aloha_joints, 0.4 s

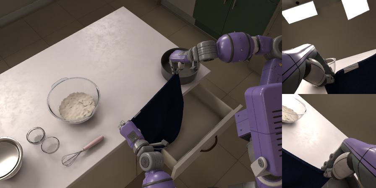R joints 66 123 -24 120 -91 64 -125, 393 -476 1107, 4 -3 -100, 82 -57 5, 0, tips 14 40 125, 25 46 124, 5 52 126, -10 43 55. L joints 104 10 -74 87 -146 30 -123, 588 -227 1038, 23 -65 -72, -64 46 -62, 0, tips 13 -40 125, 20 -50 126, 3 -49 126, -12 -47 122. Torso joints 375. Camera 510 310 2047, 3 -57 -82, -100 -5 0
[1.815, 0.178, -1.285, 1.526, -2.545, 0.528, -2.146, 0.00, 0.013, -0.040, 0.125, 0.020, -0.050, 0.126, 0.003, -0.049, 0.126, -0.012, -0.047, 0.122, 1.151, 2.150, -0.427, 2.088, -1.589, 1.119, -2.180, 0.00, 0.014, 0.040, 0.125, 0.025, 0.046, 0.124, 0.005, 0.052, 0.126, -0.010, 0.043, 0.055, 0.375]

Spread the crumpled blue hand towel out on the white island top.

[1.811, 0.059, -1.293, 1.339, -2.608, 0.472, -2.165, 0.00, 0.018, -0.068, 0.112, 0.019, -0.033, 0.118, 0.005, -0.041, 0.121, -0.012, -0.048, 0.122, 0.972, 2.037, -0.320, 1.882, -1.608, 1.123, -2.285, 0.00, 0.018, 0.069, 0.112, 0.019, 0.035, 0.119, 0.005, 0.036, 0.118, -0.010, 0.043, 0.056, 0.375]
